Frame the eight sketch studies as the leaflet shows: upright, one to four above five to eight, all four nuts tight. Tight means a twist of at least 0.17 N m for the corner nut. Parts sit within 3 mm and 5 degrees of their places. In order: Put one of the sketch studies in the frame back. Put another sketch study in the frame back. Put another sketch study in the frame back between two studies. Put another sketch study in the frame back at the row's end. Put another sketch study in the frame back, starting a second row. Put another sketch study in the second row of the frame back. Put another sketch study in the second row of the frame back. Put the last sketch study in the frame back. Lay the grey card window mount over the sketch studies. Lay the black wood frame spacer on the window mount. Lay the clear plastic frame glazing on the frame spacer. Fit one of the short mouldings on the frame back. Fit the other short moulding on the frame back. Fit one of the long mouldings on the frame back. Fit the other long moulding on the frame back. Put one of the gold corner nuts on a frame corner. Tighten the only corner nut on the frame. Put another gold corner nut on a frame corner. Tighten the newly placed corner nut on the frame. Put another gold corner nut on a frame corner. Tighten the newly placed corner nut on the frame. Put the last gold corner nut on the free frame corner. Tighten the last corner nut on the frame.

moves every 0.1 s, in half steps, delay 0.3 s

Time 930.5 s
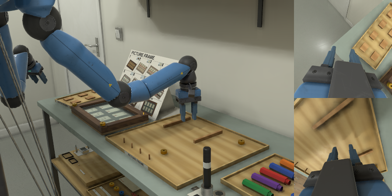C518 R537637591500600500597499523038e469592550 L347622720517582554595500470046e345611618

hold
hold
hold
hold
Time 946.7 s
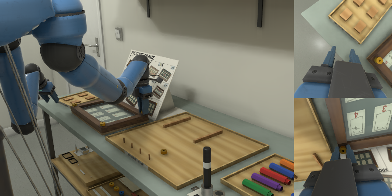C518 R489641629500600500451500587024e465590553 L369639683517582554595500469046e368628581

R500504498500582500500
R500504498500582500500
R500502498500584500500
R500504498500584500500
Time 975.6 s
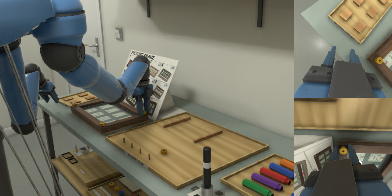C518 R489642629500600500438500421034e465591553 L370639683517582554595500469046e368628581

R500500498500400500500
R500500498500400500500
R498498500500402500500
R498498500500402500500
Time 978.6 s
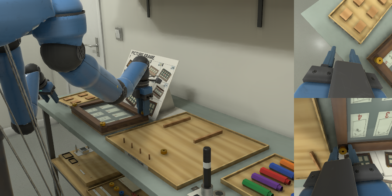C518 R488643629500600500437500578034e465590553 L370639683517582554595500469046e368628581

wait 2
R500500500500520500500
R500500500500546500500
R500500500500570500500
R500500500500586500500
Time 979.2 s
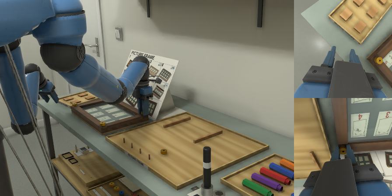C518 R489643629500600500437500578024e465590553 L369639683517582554595500469046e368628581

R500500500500594500500
R500500500500598500500
R500500500500596500500
R500500498500596500500
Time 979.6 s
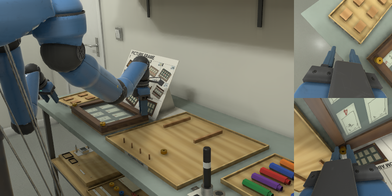C518 R489643629500600500482500598024e465590553 L369639683517582554595500469046e368628581

R500498498500598498500
R500498498500598498500
R500498498500596500500
R500498498500596500500
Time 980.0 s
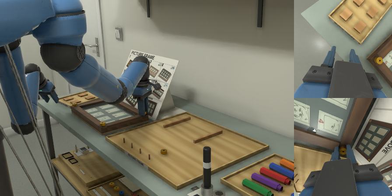C518 R489643629500600500554500584024e465590553 L370639683517582554595500469046e368628581

R500498498500596500500
R500498498500596500500
R500498498500598500500
R500498498500598500500
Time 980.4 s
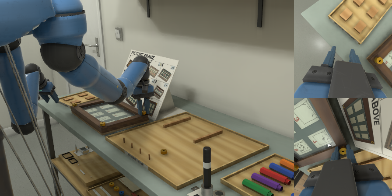C518 R489643629500600500597500525024e465590553 L370639683517582554595500469046e368628581

R500498498500598498500
R500496496500596498500
R500496498500596500500
R502496498500598500500
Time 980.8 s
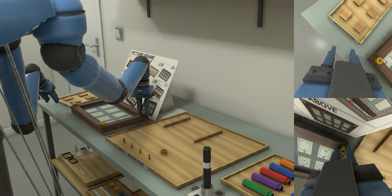C518 R489643629500600500588500453024e465590553 L370639683517582554595500469046e368628581

R502496498500598500500
R502496498500596500500
R502496500500596500500
R502496500500598500500
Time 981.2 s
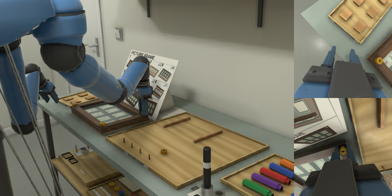C518 R489643629500600500532500405024e465591553 L370639683517582554595500469046e368628581

R502496500500598498500
R502496500500594498500
R502496500500570500500
R502496500500546500500
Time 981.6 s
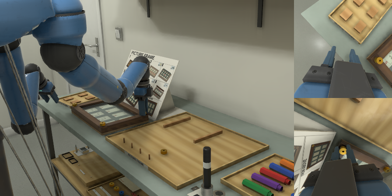C518 R489643629500600500460499408024e465591553 L369639683517582554595500469046e368628581

R502496500500534500500
R502496500500532500500
R502496500500532500500
R500496500500532500500
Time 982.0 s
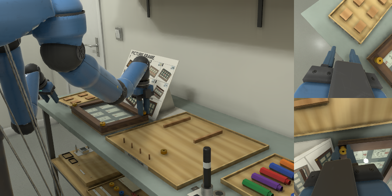C518 R489643629500600499418499442024e465591553 L369639683517582554595500469046e368628581

R500500500500494500500
hold
hold
hold
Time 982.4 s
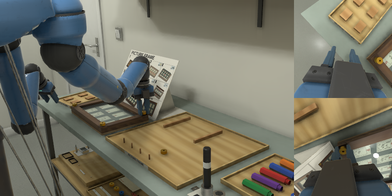C518 R489643629500600499407499464024e465591553 L369639683517582554595500469046e368628581

hold
R500500500500500500515
R500500500500500500509
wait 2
R500498498500496500500
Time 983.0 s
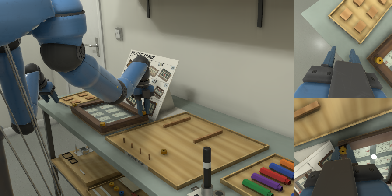C518 R489643629500600499410499456024e465591553 L370639683517582554595500469046e368628581

R500498498500484500500
R500500500500468500500
R500500500500444500500
R502500500500426500500
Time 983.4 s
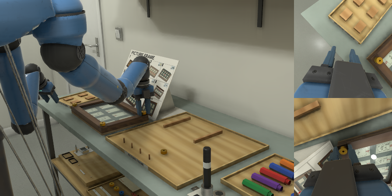C518 R489643629500600499411499455033e465591553 L370639683517582554595500469046e368628581

R502500500500418500500
R500498500500416500500
R500498500500418500500
R500500500500418502500
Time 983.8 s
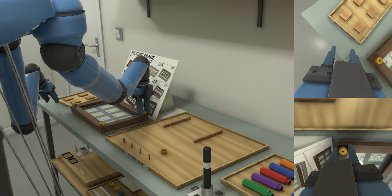C518 R489643628500600499435499424033e465591553 L370639683517582554595500469046e368628581

R500500500500416502500
R498498498500420500500
R498498498500438500500
R500500498500458500500
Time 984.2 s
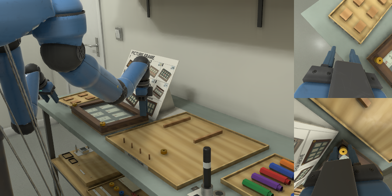C518 R489643629500600499494499400033e465590553 L369639683517582554595500469046e368628581

R500498498500478500500
R500498500
hold
R500500500500500500468
